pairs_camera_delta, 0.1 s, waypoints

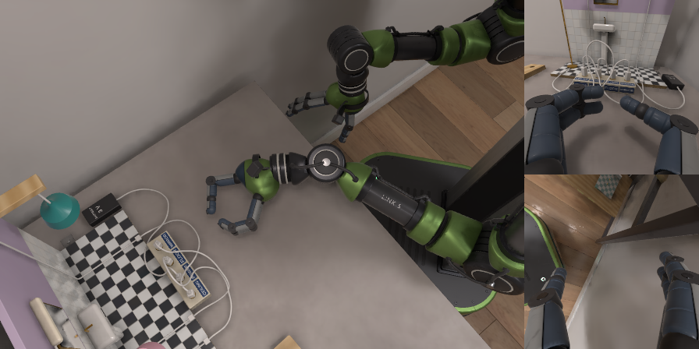R 134 -123 1138, -45 42 79, -86 -45 -25, 126, tips 0 -75 146, 12 74 147, -12 74 147. L -90 86 889, -72 68 -14, -68 -66 32, 20, tips 0 19 129, 12 -18 130, -12 -18 131. Camera 1684, -2 -38 -92

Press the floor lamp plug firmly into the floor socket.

R: position x=+1 y=+0 z=+0 rotation rx=+0.0 ry=+0.3 rz=-0.1 | L: position x=+0 y=+0 z=+0 rotation rx=+0.0 ry=+0.2 rz=-0.1 grip=-20 thumb thumb_x=+0 thumb_y=-25 thumb_z=+10 index index_x=+0 index_y=+5 index_z=+16 middle middle_x=+0 middle_y=+5 middle_z=+16
